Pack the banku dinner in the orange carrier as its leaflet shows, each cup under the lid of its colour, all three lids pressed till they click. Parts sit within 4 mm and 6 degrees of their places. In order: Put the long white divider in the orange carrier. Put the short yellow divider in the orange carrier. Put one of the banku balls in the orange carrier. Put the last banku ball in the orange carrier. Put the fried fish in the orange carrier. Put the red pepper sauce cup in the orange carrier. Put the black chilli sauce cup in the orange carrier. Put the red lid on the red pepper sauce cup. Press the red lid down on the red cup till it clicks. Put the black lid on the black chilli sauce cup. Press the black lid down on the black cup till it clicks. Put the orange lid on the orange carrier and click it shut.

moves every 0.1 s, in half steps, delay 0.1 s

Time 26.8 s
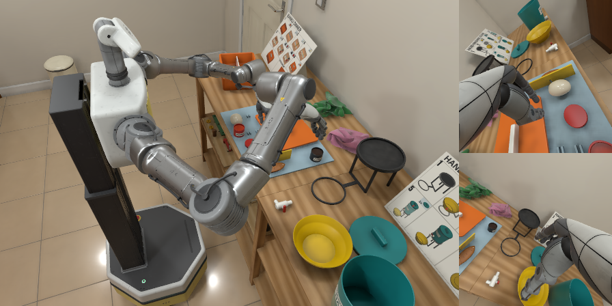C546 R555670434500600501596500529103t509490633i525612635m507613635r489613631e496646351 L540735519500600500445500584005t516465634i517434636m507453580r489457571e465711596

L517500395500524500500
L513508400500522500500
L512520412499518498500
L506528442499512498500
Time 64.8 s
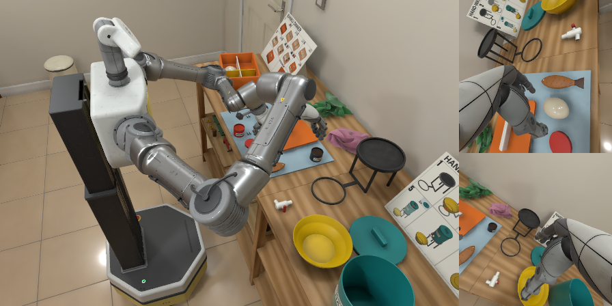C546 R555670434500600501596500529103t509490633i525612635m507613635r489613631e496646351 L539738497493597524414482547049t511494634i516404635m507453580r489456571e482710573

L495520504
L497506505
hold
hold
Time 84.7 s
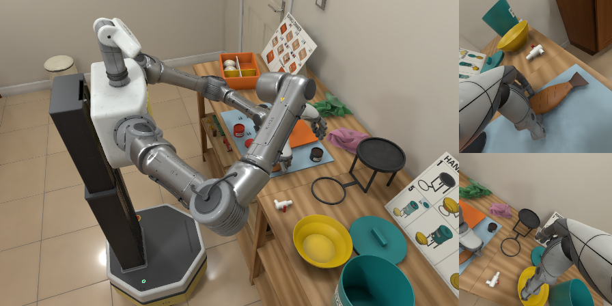C546 R555670434500600501596500529103t509490633i525612635m507613635r489613631e496646351 L554764483500600501468499595028t515480622i516418624m507453580r489456572e482718564

hold
L495498504
L497496505
hold
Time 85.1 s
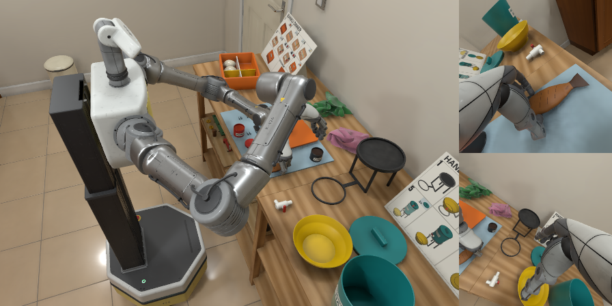C546 R555670434500600501596500529103t509490633i525612635m507613635r489613631e496646351 L554764483500600501468499595028t515480622i516418624m507453580r489456572e481718564

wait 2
L497500500
L497504500
L497506502
L497506502
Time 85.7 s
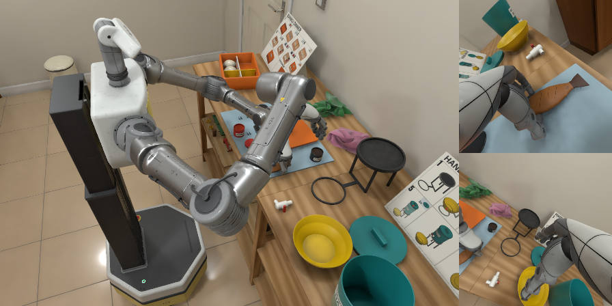C546 R555670434500600501596500529103t509490633i525612635m507613635r489613631e496646351 L554765483500600501468499595028t515480622i516418624m507453580r489456572e481718564

hold
L497504502
L497502502
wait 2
Lt500498500i500502500
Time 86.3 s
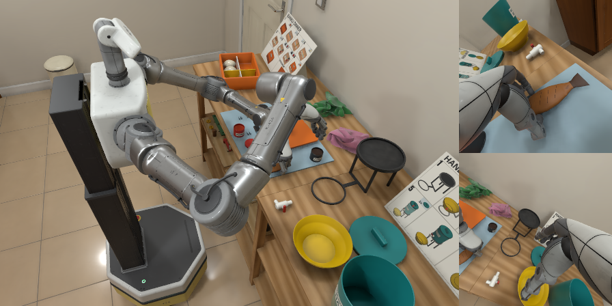C546 R555670434500600501596500529103t509490633i525612635m507613635r489613631e496646351 L554765483500600501468500595029t515480622i516418623m507453580r489456572e481718564

Lt501495500i501505500
hold
Lt501496500i501505501
L497504502t500498500i500502500m500500499r500500499
Lt500496499i500505499m500500497r500500497
L497504502t501493498i501507498m500500496r500500497
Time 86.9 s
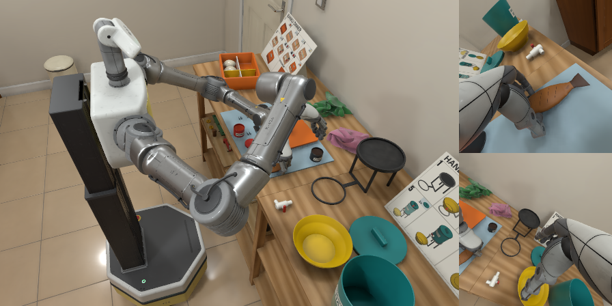C546 R555670434500600501596500529103t509490633i525612635m507613635r489613631e496646351 L554765483500600500468500595024t515478623i517421623m507453580r489456572e481718564

L497502502t500493498r500500497
Lt500492499i501508499m500500497r500500497
Lt500492499m500500497r500500497
Lt500492499m500500497r500500497
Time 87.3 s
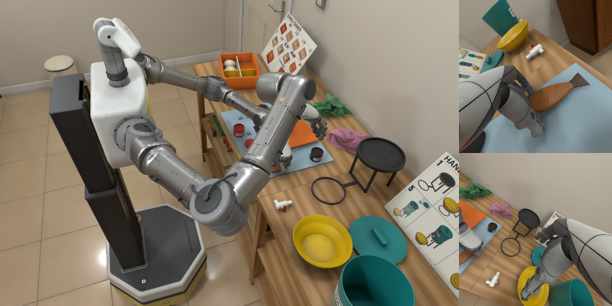C546 R555670434500600501596500529103t509490633i525612635m507613635r489613631e496646351 L554765483500600501468499595023t515477622i517422623m507453575r489456567e481718564

Lt500492499m500500497r500499497
hold
L498498501500500500500t500493498i501508498m500500497r500499497
L498494501
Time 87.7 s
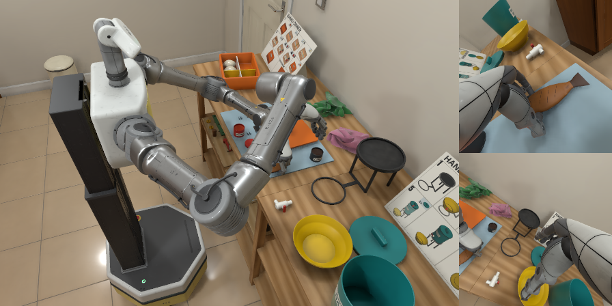C546 R555670434500600501596500529103t509490633i525612635m507613635r489613631e496646351 L554765483500600501468499595023t515477622i517422623m507453572r489455563e481718564

L497490502t500493498m500499497r500499498
L497482502t500495499i501505499
L498480501t500497500i500503500m500499499
L497480500t500497500m500500502r500500501
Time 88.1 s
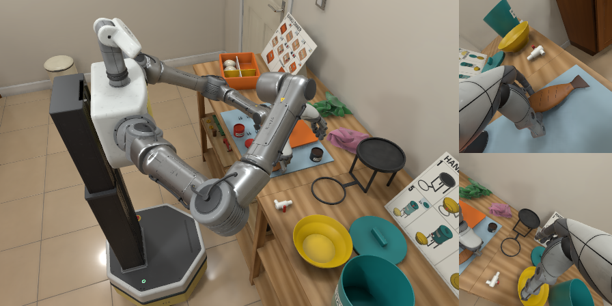C546 R555670434500600501596500529103t509490633i525612635m507613635r489613631e496646351 L554763484500600501468499595024t515477622i517421623m507452568r489454561e481718564

L496478501t500496500i501504499r500500502
L497478502t500497500m500500502
L498480501r500501502
L497482500m500500501
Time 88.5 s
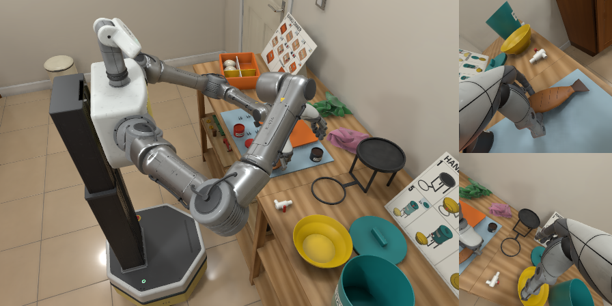C546 R555670434500600501596500529103t509490633i525612635m507613635r489613631e496646351 L554759484500600501468499595025t515477623i517421623m507452571r489454563e482716565

L497486500t500496499i500503499
Lt500495499i500504499
L497496502t500494499i500505499r500499499
Li501506499m500500498r500499498
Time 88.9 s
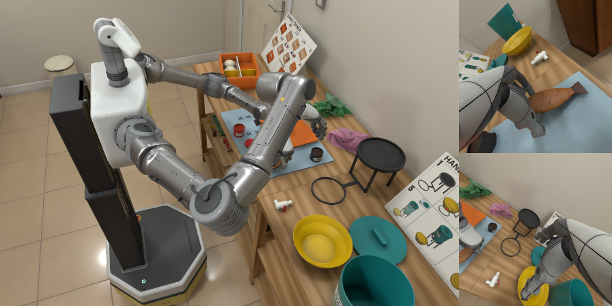C546 R555670434500600501596500529103t509490633i525612635m507613635r489613631e496646351 L554757483500600501468499595024t515477622i517421623m507452571r489455564e483715565

Lt500493498i501507498r500499498
Lt500492498m500500497r500499498
Lt500492498i501508498
L497498500t500492499m500499499
L496498498t500492499r500500499
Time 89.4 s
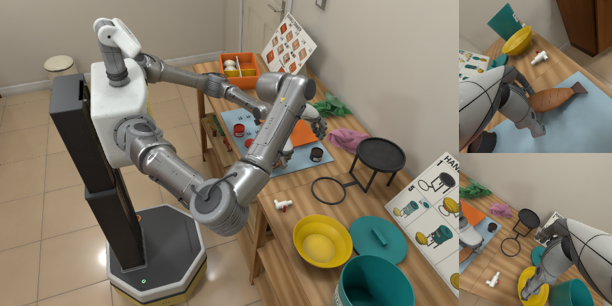C546 R555670434500600501596500529103t509490633i525612635m507613635r489613631e496646351 L554757484500600501468499595024t515477622i517422623m507452568r489453561e483715565

hold
hold
hold
L498488501
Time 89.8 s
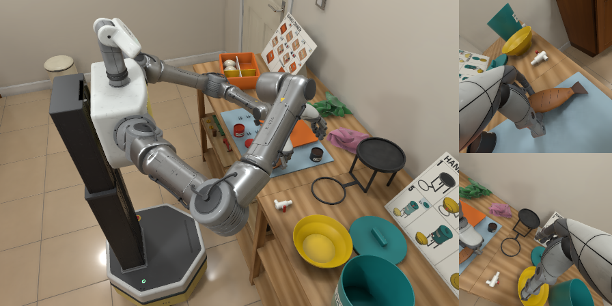C546 R555670434500600501596500529103t509490633i525612635m507613635r489613631e496646351 L554757483500600501468499595024t515477622i517422623m507451568r489453560e483715565

L497478502
L497466505
L495460514500498500500
L494456528500496500500
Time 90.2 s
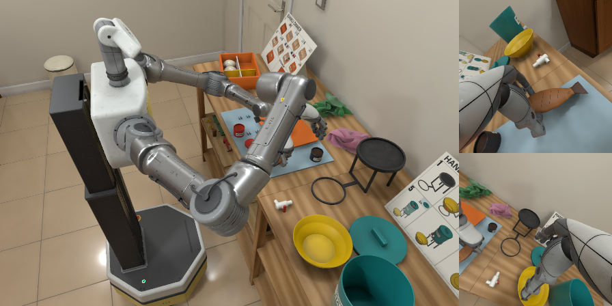C546 R555670434500600501596500529103t509490633i525612635m507613635r489613631e496646351 L554752484500600501468499595024t515477622i517422623m507451568r489453560e483713566

L492454539500492500500
L491454547500490500500
L490458556500490500500
L488464565500488500500
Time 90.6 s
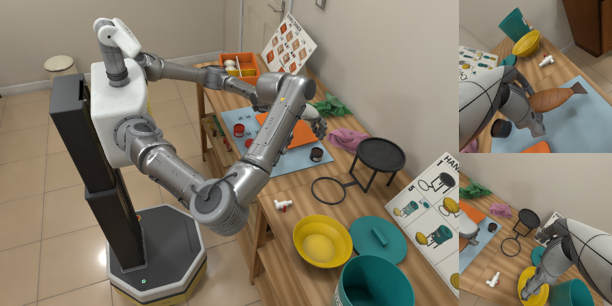C546 R555670434500600501596500529103t509490633i525612635m507613635r489613631e496646351 L553742492500600501462500592024t515477622i517422623m507451568r489453560e482710573

L487470574500484500500
L485478581502484499500
L483482585502482499500
L479488587502482499500
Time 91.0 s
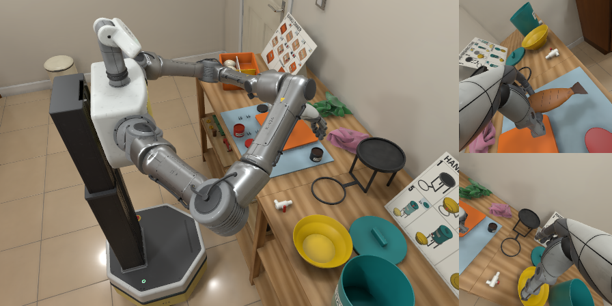C546 R555670434500600501596500529103t509490633i525612635m507613635r489613631e496646351 L550737509502600501451500587024t515477622i517422623m507451568r489453560e476709585

L479492590500482497500
L482494593500482497500
L483492595502482499500
L485490591502482499500
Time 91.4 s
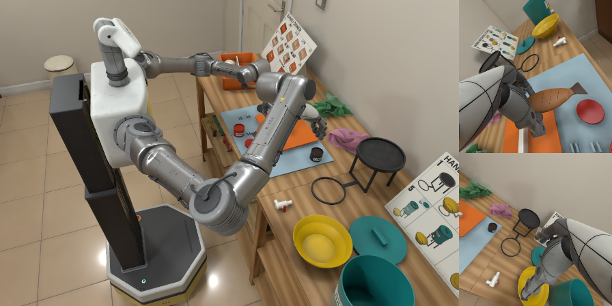C546 R555670434500600501596500529103t509490633i525612635m507613635r489613631e496646351 L547735528504600502440501580024t515477622i517422623m507451568r489453560e465709598

L485490591502482499500
L485490591502482499500
L486490592503482498500
L483490592503482498500
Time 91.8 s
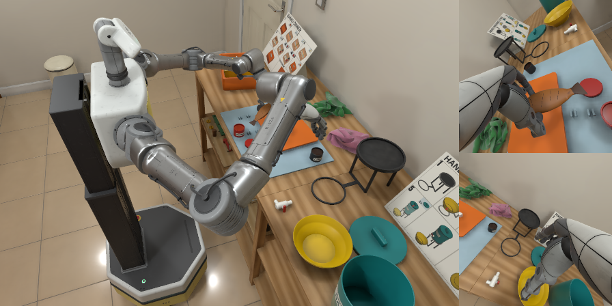C546 R555670434500600501596500529103t509490633i525612635m507613635r489613631e496646351 L544733548505600503429501571024t515477622i517422623m507451568r489453560e454707608

L483490592502482499500
L483490592502480499500
L485490591503480498500
L484490589504482499500
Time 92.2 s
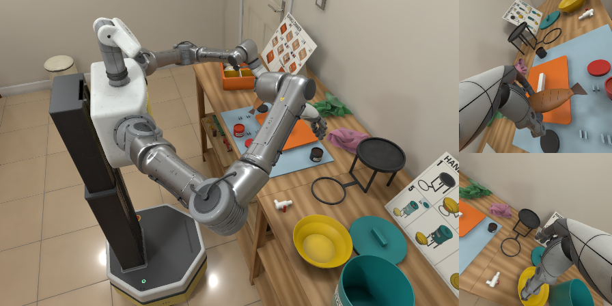C546 R555670434500600501596500529103t509490633i525612635m507613635r489613631e496646351 L541732568506600505420501560024t515477622i517422623m507451568r489453560e443705616

L482490588503482500500
L481490589502482499500
L479490590503482498500
L482490590503482498500
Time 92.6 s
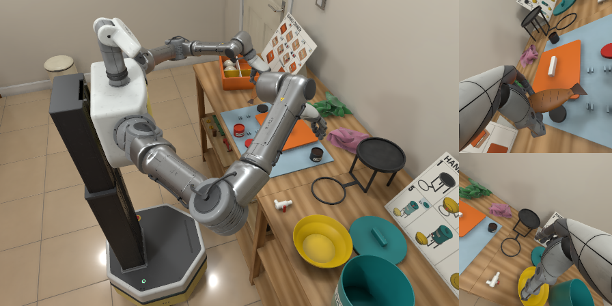C546 R555670434500600501596500529103t509490633i525612635m507613635r489613631e496646351 L538730588506600508413501548024t515477622i517422623m507451568r489453560e433701621

L484490589503480498500
L485492588504480499500
L486492590504482499500
L486492590504482499500
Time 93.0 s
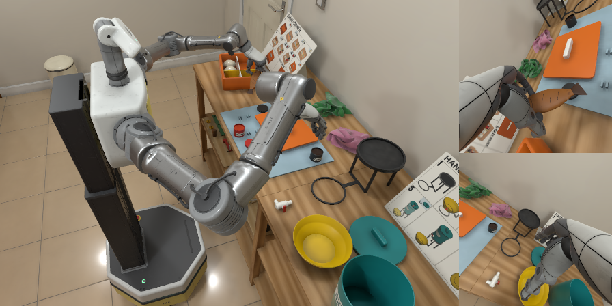C546 R555670434500600501596500529103t509490633i525612635m507613635r489613631e496646351 L535728608506599511407501535024t515477622i517422623m507451568r489453560e425698625

L484494589504482499500t500493498i501506498
L484494589506482498500t500494499i501505499
L485496588506480498500t500493498i501506498
L484498586506480498500t500492498i501507498
